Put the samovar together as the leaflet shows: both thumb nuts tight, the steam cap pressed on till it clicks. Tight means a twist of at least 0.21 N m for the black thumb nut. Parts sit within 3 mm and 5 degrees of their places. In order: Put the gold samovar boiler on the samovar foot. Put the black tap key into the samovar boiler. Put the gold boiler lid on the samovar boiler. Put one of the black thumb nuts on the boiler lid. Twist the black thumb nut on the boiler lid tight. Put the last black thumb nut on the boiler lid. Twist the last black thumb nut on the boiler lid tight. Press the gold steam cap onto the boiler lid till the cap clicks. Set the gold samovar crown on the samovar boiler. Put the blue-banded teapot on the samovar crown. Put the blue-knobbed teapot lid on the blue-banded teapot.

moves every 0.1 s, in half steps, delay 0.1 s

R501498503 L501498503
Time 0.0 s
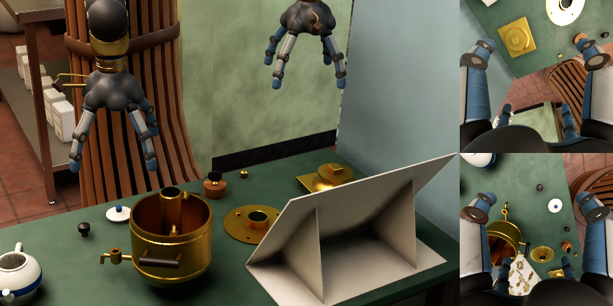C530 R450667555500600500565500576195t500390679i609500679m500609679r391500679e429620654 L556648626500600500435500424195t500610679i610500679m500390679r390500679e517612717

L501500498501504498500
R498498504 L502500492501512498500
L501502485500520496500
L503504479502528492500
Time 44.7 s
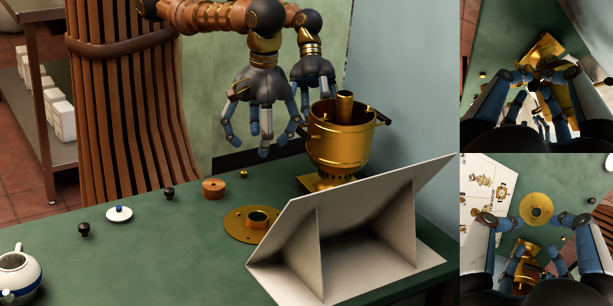C530 R527668569500600500486500599079t500451678i549500679m500549679r451500679e462612649 L569690641508575435595514528056t500529679i523500678m500453681r477500679e495620765

R499506502t500502500i496500499m500496499r504500499 L499492502m500501498
R499516502t500510497i484500495m500484495r516500495 L497482501
R498526504t500503499i497500499m500497499r504500499 L497474501m500502498
R498532504t500509498i489500497m500489497r512500497 L499466502
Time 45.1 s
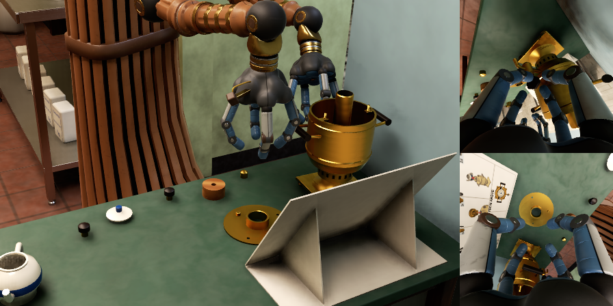C530 R527670569500600500486500599063t500457677i540500676m500540676r460500676e461613649 L569687641508575435595514528055t500529679i523500678m500454679r477500679e495620765

R499534502t500496502i507500503m500507503r493500503 L499464502
R500536504t500496502 L500464500
R500536504498500499500 L499466502498500499500
R501536503m500503501 L497468505498496499500
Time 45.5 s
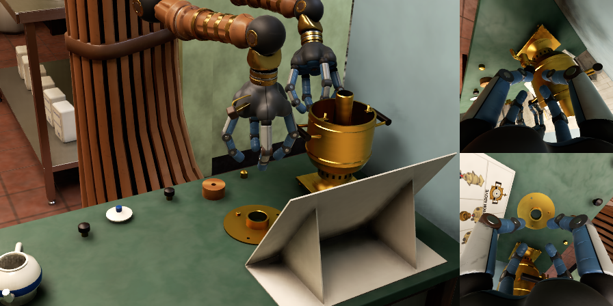C530 R528678570500600500486499599069t500455679i544500679m500544679r456500679e460613649 L570680641509575434595514528054t500529679i523500678m500456678r477500679e494620766

R501536503i501500500 L495472511497488501500
R500538504e505500504 L491476514495482502500
R497538505e505500504 L490478517495478502500
R499536506 L491480518495476502500
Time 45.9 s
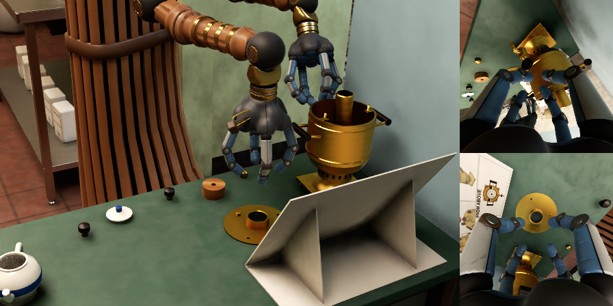C530 R528687570500600500486500599071t500455679i546500679m500546679r454500679e460613649 L569674644515574434592515537054t500529679i523500678m500456678r477500679e491620769

R499536502 L490480517495476502500
R499536502 L490482517495478502500
R499536502 L489482514495478502500
R499536502 L491482514494478504500
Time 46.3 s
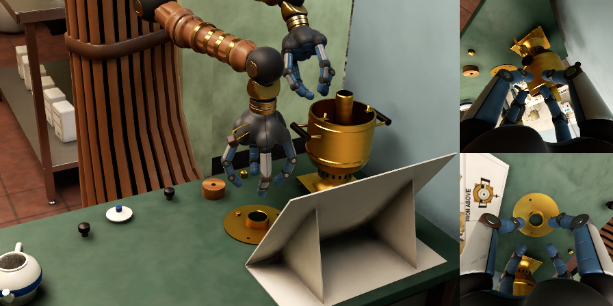C530 R528696571500600500486500599071t500455679i546500679m500546679r454500679e460613649 L567670647525572435583519552054t500529679i523500678m500456678r477500679e484618774

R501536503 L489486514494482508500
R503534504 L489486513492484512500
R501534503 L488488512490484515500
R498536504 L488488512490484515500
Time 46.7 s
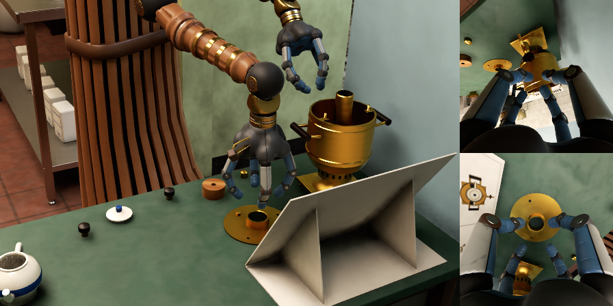C530 R529704571500600500486500599071t500455679i546500679m500546679r454500679e461612648 L565667650529570435573528562054t500529679i523500678m500456678r477500679e479617777

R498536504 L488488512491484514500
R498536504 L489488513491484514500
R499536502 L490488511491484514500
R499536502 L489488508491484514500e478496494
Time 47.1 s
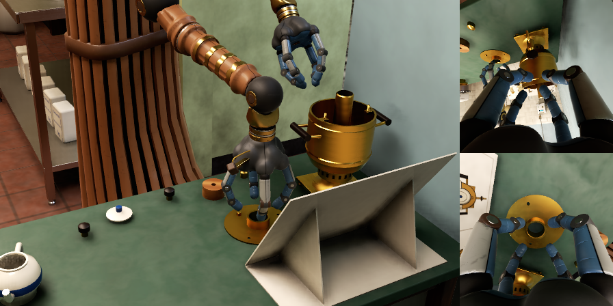C530 R528713571500600500486500599071t500455679i546500679m500546679r454500679e463612646 L563664652529569434561540568054t500529679i523500678m500456678r477500679e475616779

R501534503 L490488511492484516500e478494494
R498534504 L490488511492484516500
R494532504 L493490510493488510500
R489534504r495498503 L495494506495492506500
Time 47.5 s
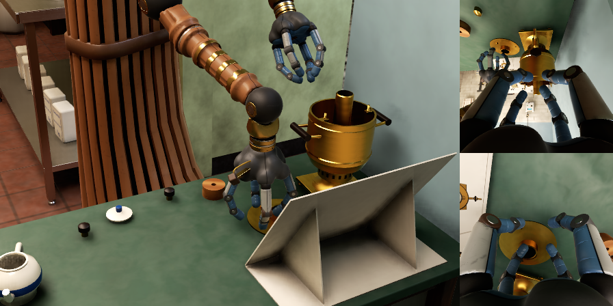C530 R530718571502600500486500599071t500455679i546500679m500546679r459502675e465610644 L561661655530568433547550572054t500529679i523500678m500456678r477500679e470614778

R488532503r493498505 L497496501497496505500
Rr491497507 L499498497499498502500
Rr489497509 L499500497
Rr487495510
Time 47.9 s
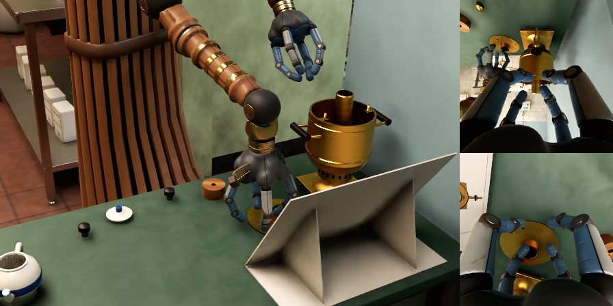C530 R531719571504600500486500599071t500455679i546500679m500546679r461503673e465610643 L561661655530568433544553573054t500529679i523500678m500456678r477500679e469614779

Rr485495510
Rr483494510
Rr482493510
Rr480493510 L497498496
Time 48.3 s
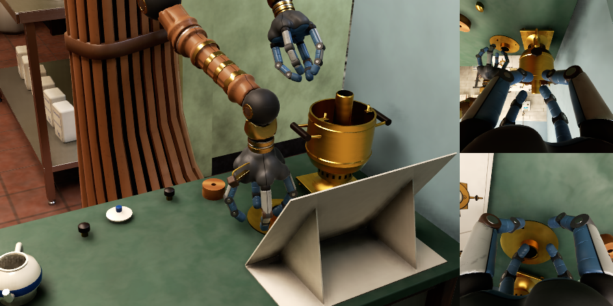C530 R531719571505600500486500599071t500455679i546500679m500546679r461503675e465610643 L561661655530568433544553573054t500529679i523500678m500456678r477500679e469614779

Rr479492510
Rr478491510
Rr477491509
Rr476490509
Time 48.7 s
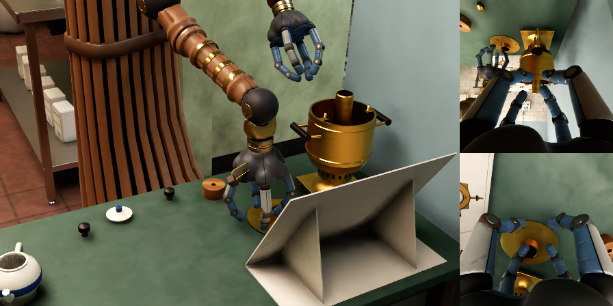C530 R530718571505600500486500599071t500455679i546500679m500546679r461503677e464610643 L560661655530568433544553573054t500529679i523500678m500456678r477500679e469614779

R487530505r475490508 Lt500507500i513500500m500509500r487500500
R487524505r474489508 Lt500512500i519500500m500503500r481500500
R488514506r473489508 Lt500516500i522500500m500495500r478500500
R491500505 L499500497t500517500i520500500m500487500r480500500
R496490503r474490506 Lt500516500i518500500m500484500r482500500
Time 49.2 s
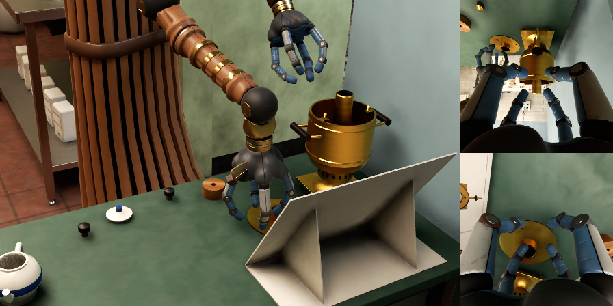C530 R529718571504600501485500599071t500455679i546500679m500546679r457500679e463611644 L560661655530568433544553573063t500541679i539500678m500458679r461500679e469614779

R501482503
R506480505r489496500 Lm500494500
R514484509502502501500r511506497e518494504
R521490512504504497500r519509495e521492501
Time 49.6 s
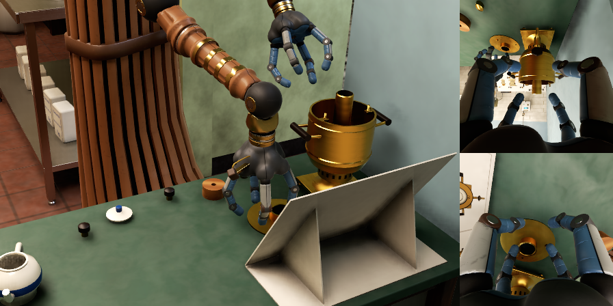C530 R530714571501600500486500599072t500455679i546500679m500546679r433490684e463611645 L561661654530568433544553573094t500557679i556500678m500443679r444500679e469614779

R526496515504506495500r517508496
R524500514504506495500r510504497
R524502514504504495500
R526500515505504494500
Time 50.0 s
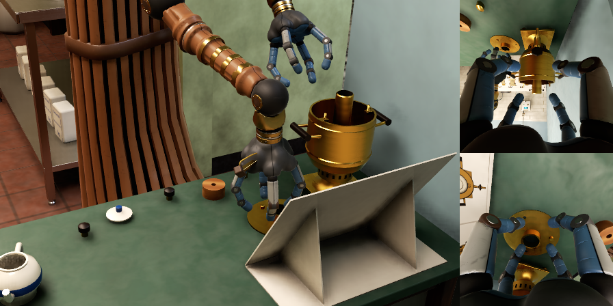C530 R535714574504600503490497599072t500455679i546500679m500546679r452500680e467610646 L560661655530568433544553573095t500557679i557500678m500443679r443500679e468614779

R526502515505504494500
R522504515504504495500
R519502511
R513500506502502496500
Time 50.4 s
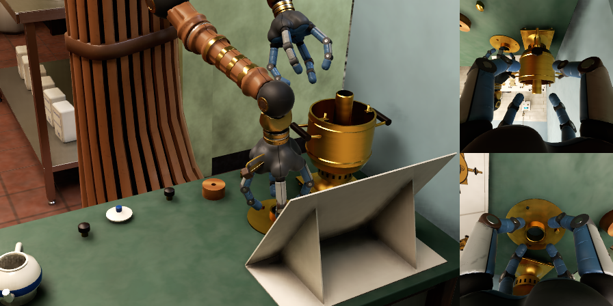C530 R541714577508599507492494600072t500455679i546500679m500546679r454500679e469609645 L560661655530568433544553573095t500557679i557500678m500443679r443500679e468614779

hold
hold
hold
hold
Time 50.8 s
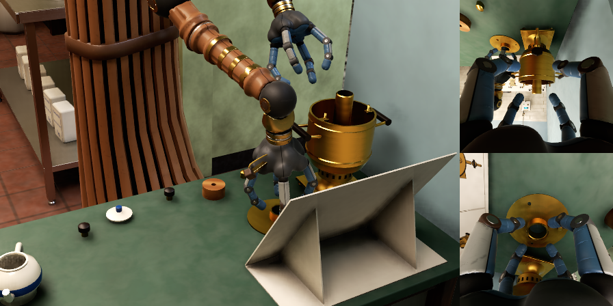C530 R543715578509599507493493600072t500455679i546500679m500546679r454500679e470608644 L560661655530568433544553573095t500557679i557500678m500443679r443500679e468614779

R497500501 L499500502
L500500504
hold
hold
hold
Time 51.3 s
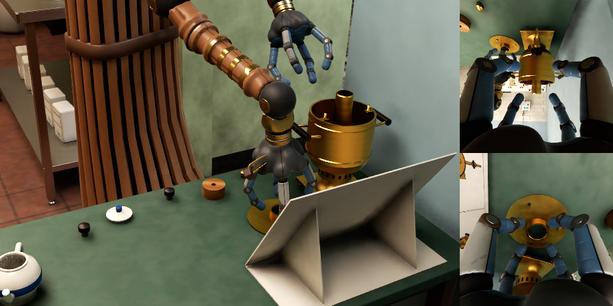C530 R543715578509599507493493600072t500455679i546500679m500546679r454500679e470608644 L561661655530568433544553573095t500557679i557500678m500443679r443500679e468614779

R499504502499500502500
R498510504498500504500
R500514504495500506500
R502520505492500507500
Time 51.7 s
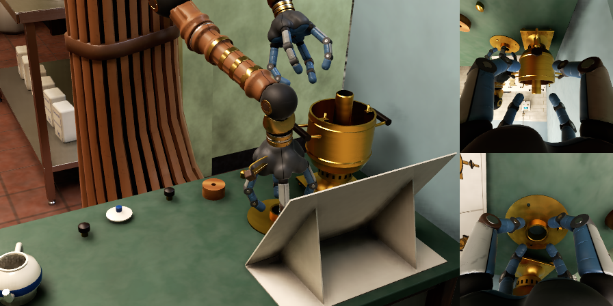C530 R543716578507600507493494600072t500455679i546500679m500546679r454500679e471608644 L561661655530568433544553573095t500557679i557500678m500443679r443500679e468614779

R503520508492498507500
R501518507494500508500
R502514505495500506500
R500512504496500505500
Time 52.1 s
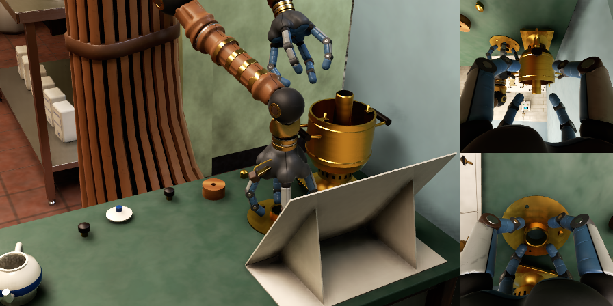C530 R543721579501600502494498600072t500455679i546500679m500546679r454500679e474606643 L561661655530568433544553573095t500557679i557500678m500443679r443500679e468614779

R498506504
hold
hold
Rt500503500i497500500m500497500r503500500
Rt500505500i495500500m500494500r505500500
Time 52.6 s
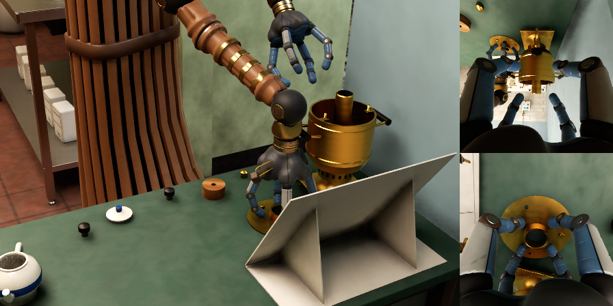C530 R543722579500600500493500600071t500455679i546500679m500546679r454500679e475605642 L561661655530568433544553573095t500557679i557500678m500443679r443500679e468614779

Rt500505500i495500500r505500500
Rt500505500i495500500m500494500r505500500
Rt500505500i495500500m500494500r505500500
Rt500505500i495500500m500494500r505500500
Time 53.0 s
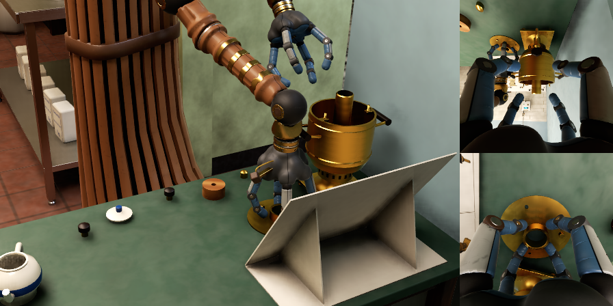C530 R543722579500600500493500600058t500462679i540500679m500539679r460500679e475605642 L561661655530568433544553573095t500557679i557500678m500443679r443500679e468614779

Rt500505500i495500500m500494500r505500500
Rt500501500i495500500m500499500r500499500
Ri495500500m500500499r500500499
Rt500511495i488500494m500484493r515500494
Rt500520491i475500487m500471486r528500487
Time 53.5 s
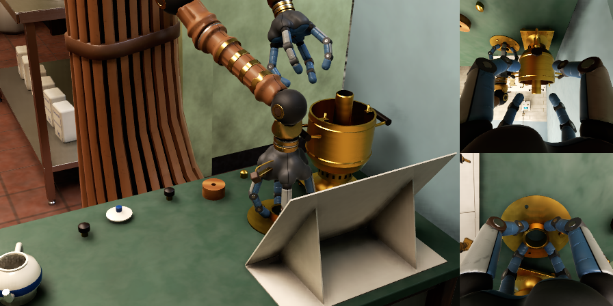C530 R543722579500600500493500600054t500464680i535500680m500537680r462500679e475605642 L561661655530568433544553573095t500557679i557500678m500443679r443500679e468614779

Rt500527486i466500480m500462479r538500480
hold
Rt500525487m499463480
Rm498463480
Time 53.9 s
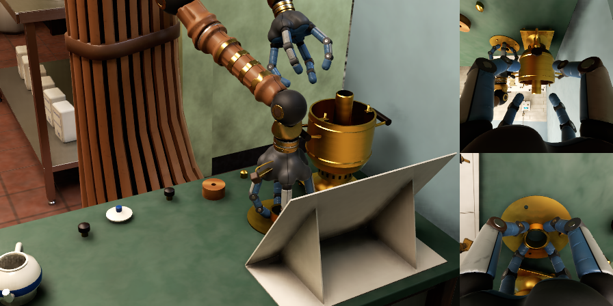C530 R543723579500600500493500600049t500466678i533500678m501535679r464500678e475605642 L561661655530568433544553573095t500557679i557500678m500443679r443500679e468614779

Ri467501481
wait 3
R499496502
hold
R499496502
Rm497463480
hold
hold
R496484500
R487472498
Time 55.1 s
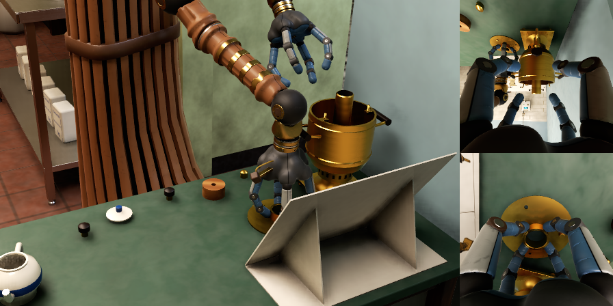C530 R543722579500600500493500600049t500466678i533500678m501535679r464500678e475605642 L561661655530568433544553573095t500557679i557500678m500443679r443500679e468614779

R473466491
R459464483
R451464477
R449464478m496463480
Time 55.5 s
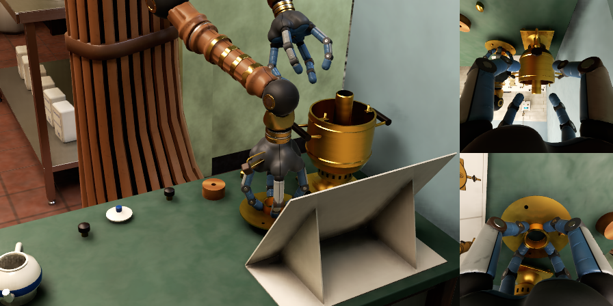C530 R537715576500600500493500600049t500466678i533500678m501535679r464500678e469609646 L561661655530568433544553573095t500557679i557500678m500443679r443500679e468614779

R457460484500502500500
R473454491500504500500
R487442498501508503500e495502511
R494434504501508503500e501500512
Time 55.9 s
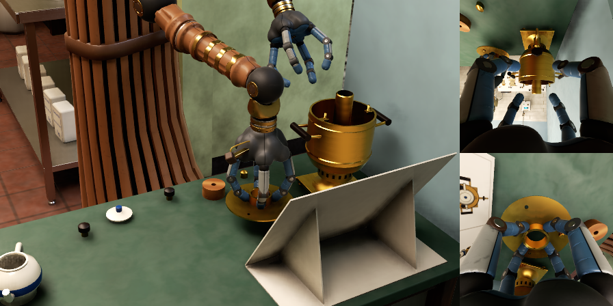C530 R529706573500600500496500600049t500466678i533500678m500535679r464500679e461613648 L560661655530568433544553573095t500557679i557500678m500443679r443500679e468614779

R499432506500508500500
R499434506500510500500
R500432504502510501500
R501430503502508501500
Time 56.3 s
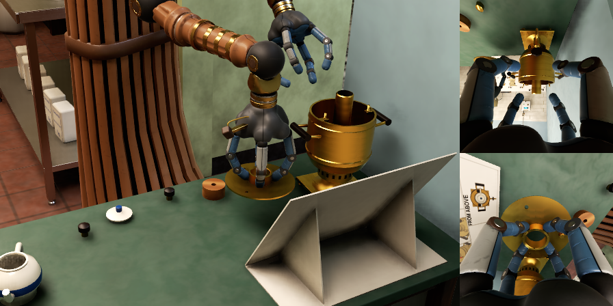C530 R529691574500600499503501600049t500466678i533500678m500535679r464500679e459614651 L561661655530568433544553573095t500557679i557500678m500443679r443500679e468614779

R503432504502508501500
R503432504502510501500
R500432504500510500500
R501432507500508500500
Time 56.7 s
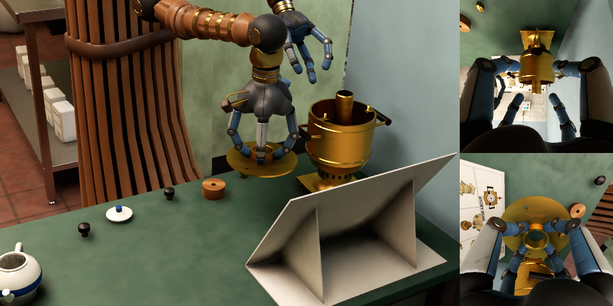C530 R529676574500600500510500600049t500466678i533500678m500535679r464500679e459614652 L561661655530568433544553573095t500557679i557500678m500443679r443500679e468614779

R507436512502508501500
R518440518502508501500r537502480e530490503
R529448523502508501500e532488507
R537454529500508500500e532488507
